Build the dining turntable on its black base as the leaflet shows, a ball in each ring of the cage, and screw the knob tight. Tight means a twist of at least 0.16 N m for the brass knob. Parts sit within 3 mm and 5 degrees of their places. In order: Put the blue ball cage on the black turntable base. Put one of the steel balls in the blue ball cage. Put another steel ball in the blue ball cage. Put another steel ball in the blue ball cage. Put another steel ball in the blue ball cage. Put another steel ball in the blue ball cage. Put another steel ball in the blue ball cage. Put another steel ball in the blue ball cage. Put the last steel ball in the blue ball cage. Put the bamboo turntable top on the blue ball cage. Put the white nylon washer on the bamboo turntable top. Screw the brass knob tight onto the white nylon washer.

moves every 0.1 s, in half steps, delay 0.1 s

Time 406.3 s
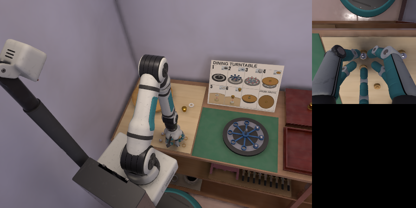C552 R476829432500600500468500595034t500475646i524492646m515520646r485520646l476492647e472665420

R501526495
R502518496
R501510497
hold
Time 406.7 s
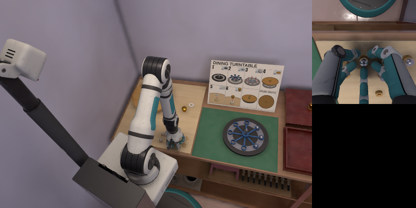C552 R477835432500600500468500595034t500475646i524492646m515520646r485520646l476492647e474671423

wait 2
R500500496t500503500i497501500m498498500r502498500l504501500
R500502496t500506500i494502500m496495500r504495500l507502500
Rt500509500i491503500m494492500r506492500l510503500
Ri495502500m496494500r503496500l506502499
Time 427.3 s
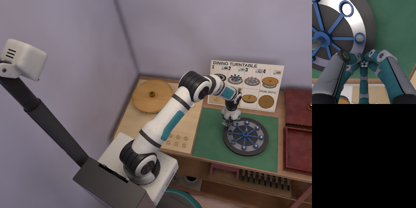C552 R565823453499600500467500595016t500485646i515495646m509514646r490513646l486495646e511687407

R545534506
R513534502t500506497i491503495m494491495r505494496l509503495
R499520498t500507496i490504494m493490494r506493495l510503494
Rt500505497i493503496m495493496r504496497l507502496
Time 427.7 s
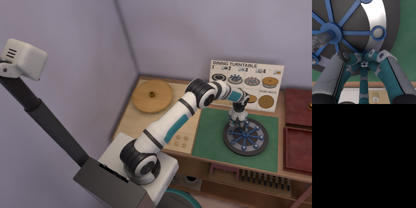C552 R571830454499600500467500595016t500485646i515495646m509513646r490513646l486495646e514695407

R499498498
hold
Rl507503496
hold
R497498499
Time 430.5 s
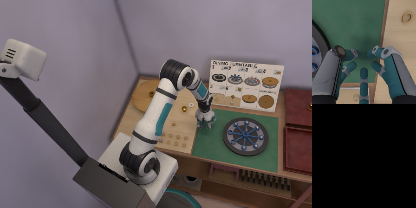C552 R518820452501600500468500595034t500475647i524493646m515521646r485520646l476492646e489667412

R393500496
R392500499
R391500500
R389500496
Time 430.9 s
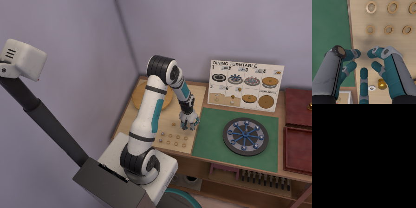C552 R497820452501600500468500595034t500475647i524493646m515521646r485520646l476492646e480664415

R389500494
R388500492
R390504491
R395510492
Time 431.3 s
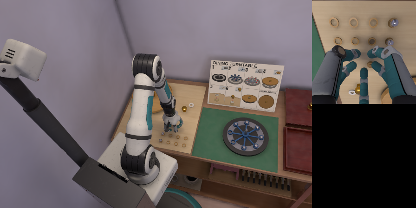C552 R473820451501600500468500595034t500475647i524493646m515521646r485520646l476492646e466662419

R417518493
R444524496
R473516497
hold
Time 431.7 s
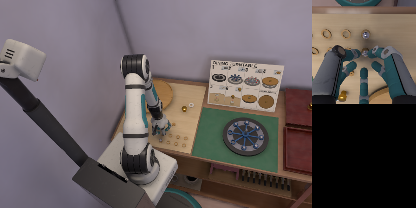C552 R457825451501600500468500595034t500475647i524493646m515521646r485520646l476492646e454664423

hold
hold
hold
hold
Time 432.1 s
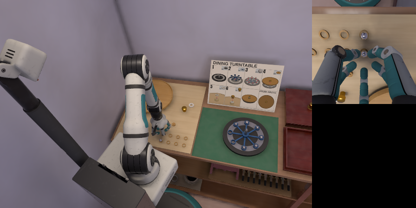C552 R456825451500600500468500595034t500475647i524493646m515521646r485520646l476492646e454664423

hold
R503500498
hold
R501498497
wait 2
R502514499
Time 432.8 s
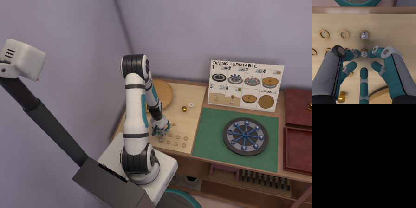C552 R457825451500600500468500595034t500475647i524493646m515521646r485520646l476492646e454664423

R502528499
R503536501
R501536502
R499530498
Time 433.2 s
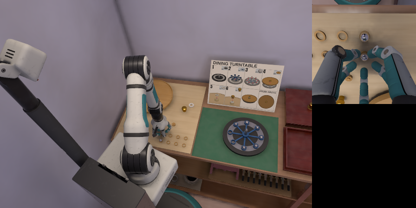C552 R457830451500600500468500595034t500475647i524493646m515521646r485520646l476492646e454669427

R496520498
R498510497
hold
hold
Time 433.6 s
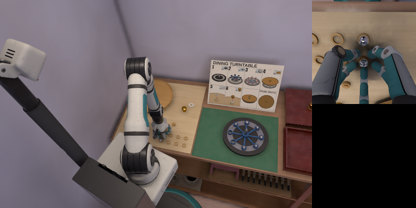C552 R456836451500600500468500595034t500475647i524493646m515521646r485520646l476492646e454673430

Rt500502500i499500500m499499500l501500500
R501500497t500505500i496501500m497496500r502497500l504501500
Rt500509500i493502500m495493500r504494500l507502500
Rt500508500i490503500m494491500r506491500l510503500
Ri496501500m497496500r502497500l504501500
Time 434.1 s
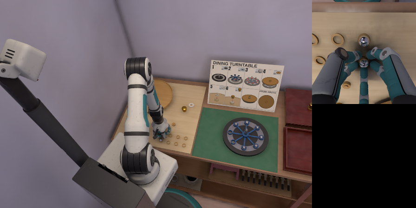C552 R456836451500600500468500595024t500481647i520494646m512516647r488517646l480494646e454673430

Rt500504500i495501500m497496500r503496500l505501500
Rt500502499i498501499m498498499r502498499l503501499
R501498497t500505497i494502497m495494496r505493496l507503496
R499484498t500508495i490503494m492490493r507490493l511504493
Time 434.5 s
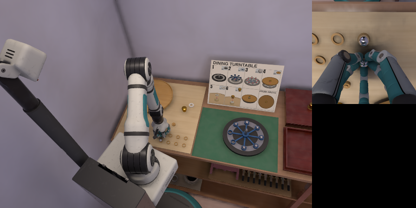C552 R456835451500600500468500595018t500484647i515495647m510513647r490514647l484495647e454673430

R503464498t500508495i490503494m492490493r507490493l512504493
R528452493l511504494
R558452484498502501500
R581462480
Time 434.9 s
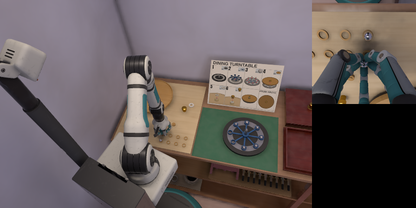C552 R460828450500600500468500595015t500485646i514495645m509512646r490513646l485495646e456668426

R593474477500500500500
R602484472
R606488467
R604488468
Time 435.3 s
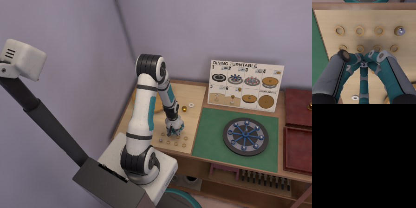C552 R484823445499600500468500595015t500485646i514495645m509512646r490513646l485495646e473663417

R601488470
R601492470
R602496472
R602496472
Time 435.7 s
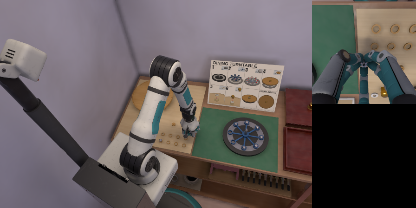C552 R506821438499600500468500595015t500485646i514495645m509512646r490513646l485495646e487663410

R603492474
R605494473
R604500471
R602504472
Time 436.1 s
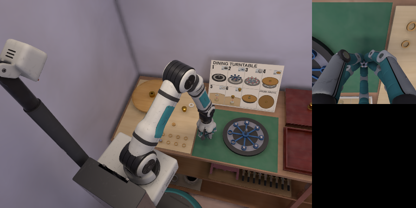C552 R529821433499600500468500595015t500485646i514495645m509512646r490513646l485495646e499666403

R601506475
R598506472
R595506472i492503496m492491493
R590512475
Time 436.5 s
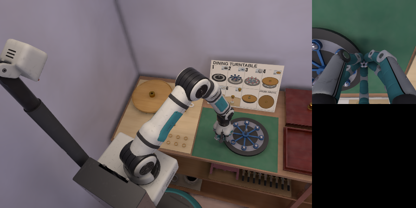C552 R548822428499600500468500595015t500485646i514495645m510512646r490513646l485495646e507670398

R576524478
R544534488
R514534496
R498520501
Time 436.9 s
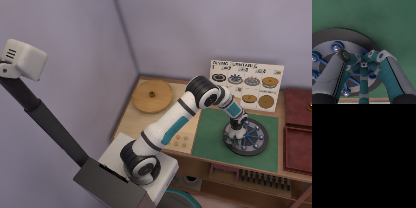C552 R562829424499600500468500595015t500485646i514495646m509512646r490513646l485495646e515681396

hold
R497500499
hold
Rt500506498i494502497m494493496r505493496l508504496
R499500498t500502499i498501499m498498499r502498499l503501499
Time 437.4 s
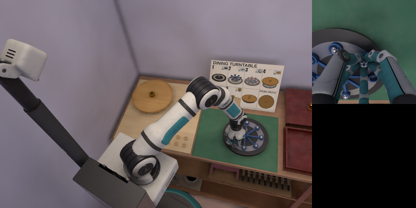C552 R562830425500600500468500595015t500485646i514495646m509512646r490513646l485495646e515681396

Rt500500499i501500500m500501500r500501500l499500500
Rt500499500m500501500r499501500
Ri501500500m501501500
Rt500499500i501500500m501501500r499501500l499500500
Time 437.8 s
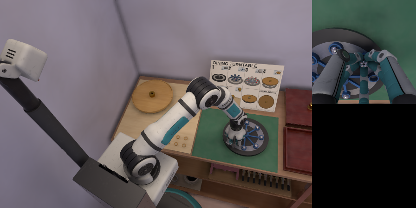C552 R562830425500600500468500595018t500483646i515495646m510513646r489515646l483494647e516681396

R497498499t500497499i503499500m502503500r498502499l498499499
R493480497t500492499i509498500m505508500r496506499l493498499
R485462498t500493500i509498501m506509501r496505500
R455460503i506498501m504506501l495499501
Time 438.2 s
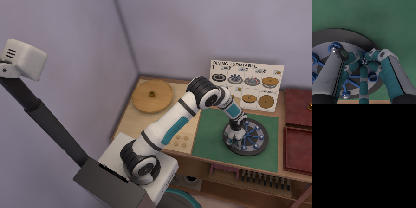C552 R561829425500600500468500595024t500480646i518494646m512515646r488516645l481493646e515680395

R425468510t500498501m501502501r499502501
R403474513
R393480512
R389486513
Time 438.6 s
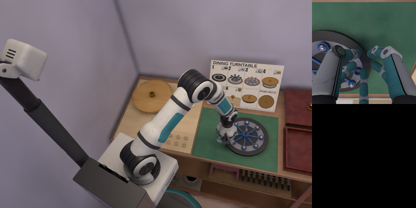C552 R544821427500600500468500595035t500475647i523492646m515521647r485520646l476492647e504667398

R389490513
R392492513
R393494512
R396494513i501500500
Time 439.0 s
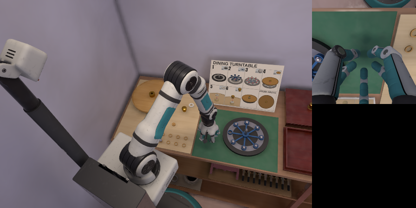C552 R523819429500600500468500595035t500475647i523492646m515520647r485520646l476492647e496662402

R398494512
R398496512
R397500510
R396500513
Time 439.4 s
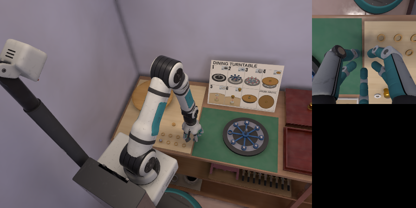C552 R500819432500600500468500595035t500474647i524492646m515520647r485520646l476492647e483659408

R397498515
R392502513
R389508513
R393514515
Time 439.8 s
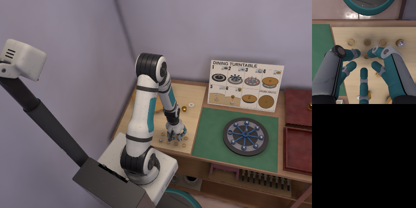C552 R474819436500600500468500595035t500474647i524492646m515520647r485520646l476492647e465658416

R402516514
R425522510
R449524505
R475516501
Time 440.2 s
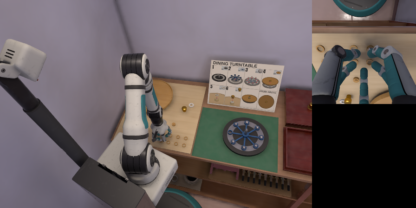C552 R456823439500600500468500595035t500474647i524492646m515520647r485520646l476492647e454660420

hold
hold
hold
R499514498
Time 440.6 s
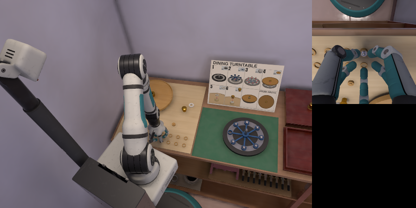C552 R453825439500600500468500595035t500474647i524492646m515520647r485520646l476492647e452662422

R498528497
R500536496
R501536497
R501528497
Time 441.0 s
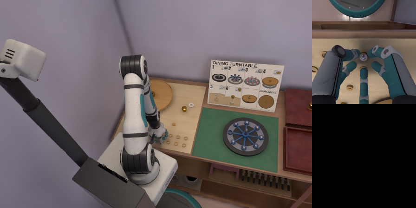C552 R453830439500600500468500595035t500474647i524492646m515520647r485520646l476492647e452667426

R501520497
hold
R501502497
hold
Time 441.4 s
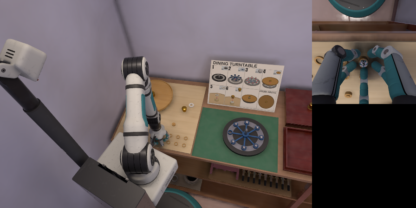C552 R453835439500600500468500595035t500474647i524492646m515520647r485520646l476492647e452672429

hold
Rt500504500i497501500m498497500r502498500l504501500
R501500497t500507500i494502500m496494500r504495500l507502500
Rt500510500i491503500m494492500r506492500l510503500
Rt500505500m497496500r506492500l505502500
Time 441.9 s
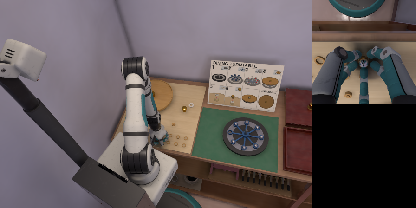C552 R453835439500600500468500595027t500479647i521493647m513517647r487518646l480493647e452672429

Rt500505500m497495500r503496500l506502500
R501500497t500501499i499501499m499498499r501498499l503501499
Rt500505497i495502497m496495496r503495496l507503496
R502498496t500507495i491503494m493491493r506491493l511504493
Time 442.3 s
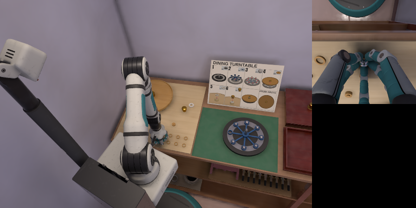C552 R453835439500600500468500595018t500484647i516495646m510513647r490514647l484494648e452672429

R506482499t500509496i489503494m492490493r507489493l512504493
R518466499t500505498i494502497m495494496r504493496l508503496
R548464499
R581472499
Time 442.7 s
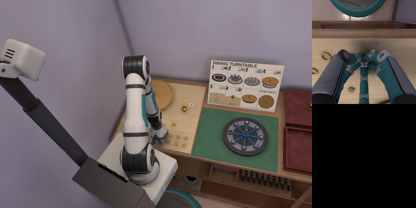C552 R458830439500600500468500595016t500485646i515495645m510513646r491513646l485495647e456667425

R601478498
R609482500t500506497m494494496r505493496l509504495
R611484504i492502496m493493495r505492495l510504494
R612486505t500507496i491503495m493492494r506491494l511504493
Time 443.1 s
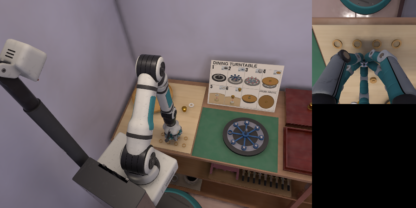C552 R478827440499600500468500595016t500485646i515495645m510513646r491514646l485495647e469665421

R612486505t500508496m492491494l512504493
R610486502
R610486497
R611486495
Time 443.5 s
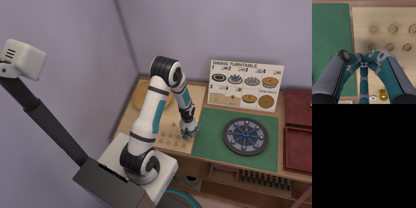C552 R502824441499600500468500595015t500485646i515495645m510513646r491513646l485495646e483665414

R612486496
R611488499t500505497i495501497m494494496r504494497l508504496
R611492499
R611496499
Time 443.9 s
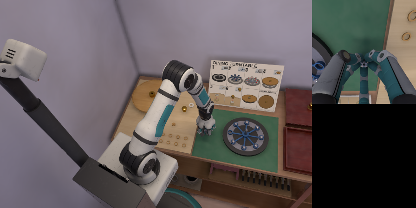C552 R526822441499600500468500595016t500485646i515495645m510513646r490514646l485495646e495667408

R612500501
R608506501
R599514502
R586518500
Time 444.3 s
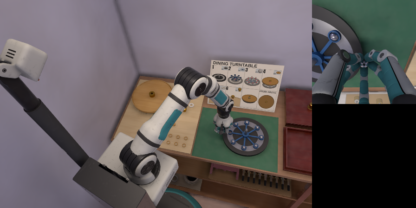C552 R550823441499600500468500595016t500485646i515495645m510513646r490514646l485495647e505675404

R553528499
R518534499
R499524498t500506497i494502497m493493495r505492495l510504494
R497506499t500505498i495502498m494494496r505493496l509504495
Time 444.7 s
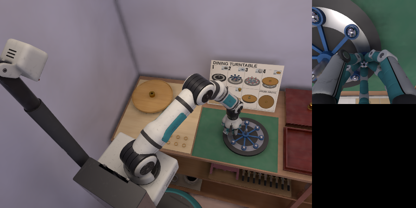C552 R560830441499600500468500595016t500485646i515495645m510513646r490514646l485495647e512685404

hold
Rl508504495
hold
hold
